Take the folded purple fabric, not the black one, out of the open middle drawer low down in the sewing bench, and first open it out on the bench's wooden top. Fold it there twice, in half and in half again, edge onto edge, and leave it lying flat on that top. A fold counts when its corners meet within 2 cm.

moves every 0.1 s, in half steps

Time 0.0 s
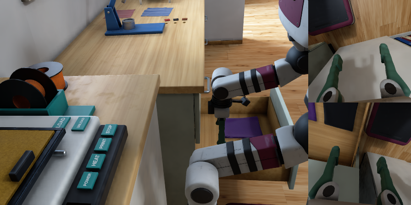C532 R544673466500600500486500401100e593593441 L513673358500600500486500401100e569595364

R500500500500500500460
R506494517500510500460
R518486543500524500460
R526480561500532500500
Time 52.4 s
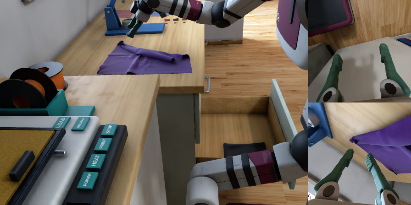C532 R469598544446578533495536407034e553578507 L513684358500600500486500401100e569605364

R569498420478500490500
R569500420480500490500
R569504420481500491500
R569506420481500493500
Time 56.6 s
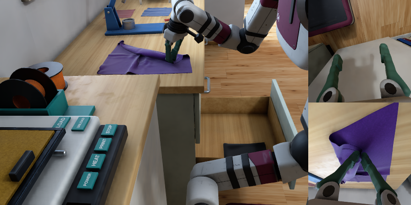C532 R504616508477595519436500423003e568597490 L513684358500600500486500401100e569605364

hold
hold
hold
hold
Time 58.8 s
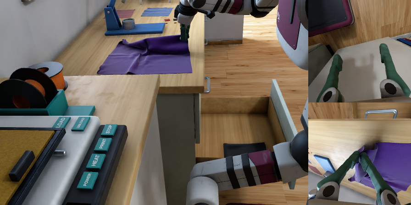C532 R521608535492593536461530413002e584575516 L513684358500600500486500401100e569605364

R531542547505490482500
R524538537505490487500
R514524520503494492500
hold
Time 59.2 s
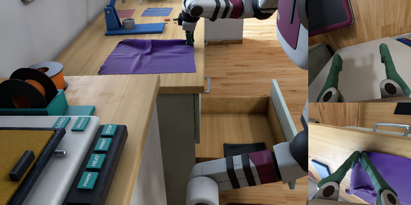C532 R526615543499592538470536412002e586577514 L513684358500600500486500401100e569605364

R500502500
hold
hold
hold
hold
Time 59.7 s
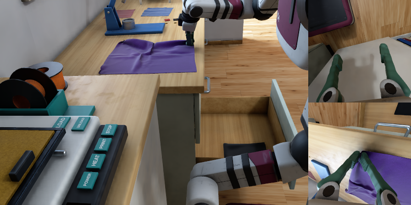C532 R526615543499592538470536412002e586577514 L513684358500600500486500401100e569605364

R494472496509498505500
R488444492519494507500
R484434490522494510500
R484434490521494512500
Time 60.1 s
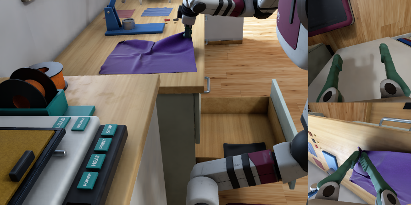C532 R523604541492586550471546416002e586576515 L513684358500600500486500401100e569605364

R485434492519492513500
R486440493519492513500
R490464498513496509500
R496488500
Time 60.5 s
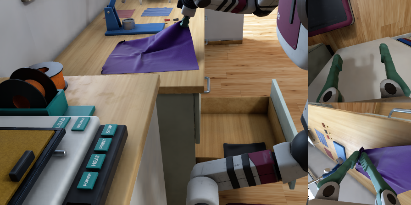C532 R521594540483579559470553420002e586574516 L513684358500600500486500401100e569605364

hold
hold
hold
hold
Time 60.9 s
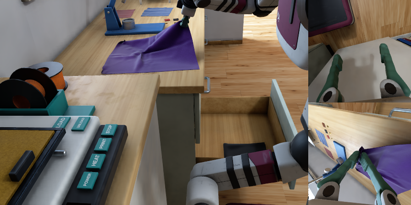C532 R521594540483579559470553420002e586574516 L513684358500600500486500401100e569605364

hold
hold
hold
hold
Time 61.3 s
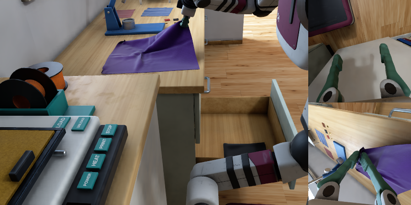C532 R521594540484579559470553420002e586574516 L513684358500600500486500401100e569605364

hold
hold
hold
hold
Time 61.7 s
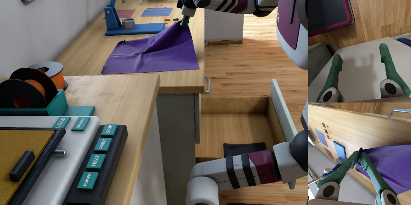C532 R521594540484579559470553420002e586574516 L513684358500600500486500401100e569605364

hold
hold
hold
hold
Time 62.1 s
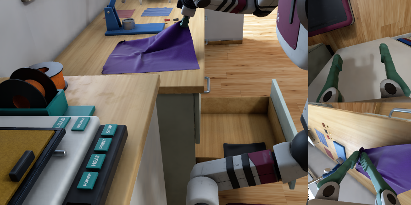C532 R521594540484579559470553420002e586574516 L513684358500600500486500401100e569605364

hold
hold
hold
hold
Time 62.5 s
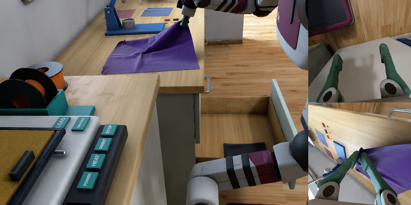C532 R521594540484579559470553420002e586574516 L513684358500600500486500401100e569605364

hold
hold
hold
hold
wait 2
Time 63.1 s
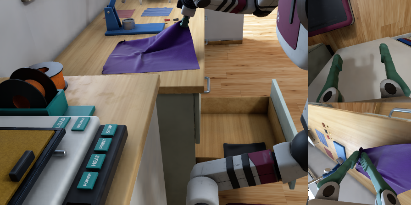C532 R521594540484579559470553420002e586574516 L513684358500600500486500401100e569605364

hold
hold
hold
hold
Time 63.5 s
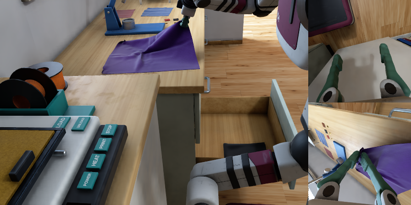C532 R521594540484579559470553420002e586574516 L513684358500600500486500401100e569605364

hold
hold
hold
hold
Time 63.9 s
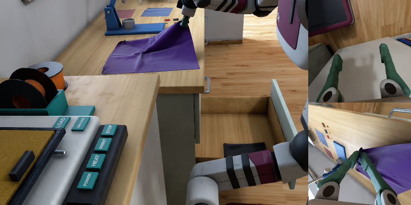C532 R521594540483579559470553420002e586574516 L513684358500600500486500401100e569605364

hold
hold
hold
hold
hold
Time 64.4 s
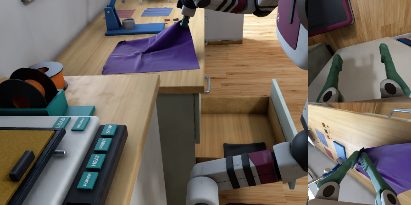C532 R521594540483579559470553420002e586574516 L513684358500600500486500401100e569605364

hold
hold
hold
R505526506
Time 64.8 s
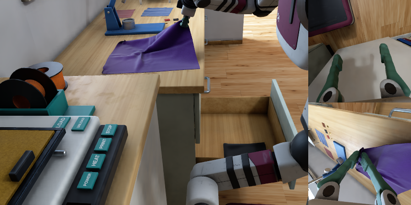C532 R521594540483579559471553420002e586574516 L513684358500600500486500401100e569605364

R509552515499502498500
R511562519499502498500
R510560517
R509552505498500501500
